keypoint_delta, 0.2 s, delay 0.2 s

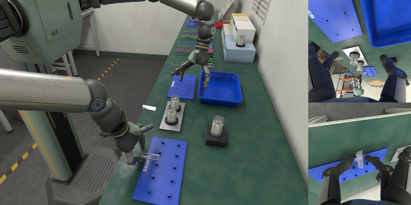R -62 530 451, 31 93 22, 21 -29 93, 26, tips 0 -23 145, 23 102 130, 0 21 147, -23 101 130. L 169 462 812, -23 93 -30, 80 0 -60, 105, tips 0 62 145, 23 -102 129, 0 -61 147, -23 -102 129. Base. Camera 568, -2 58 81, 100 3 0

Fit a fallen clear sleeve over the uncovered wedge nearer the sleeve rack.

R502509500503499502503498502t500501500i500501499m500500500r500502499 L500500500503500497496500503t500500500i500500500m500499500r500500500 B500500500
